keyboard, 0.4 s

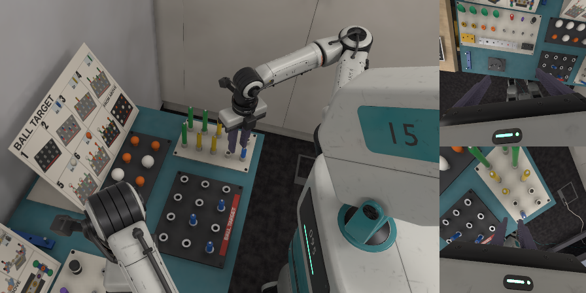R 111 985 750, -1 100 -1, 86 1 51, 29. L -104 732 251, 0 100 0, -4 0 100, 128. Camera 1949, 5 80 60, 100 -6 0

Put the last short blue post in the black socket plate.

R> d24 f19 w24
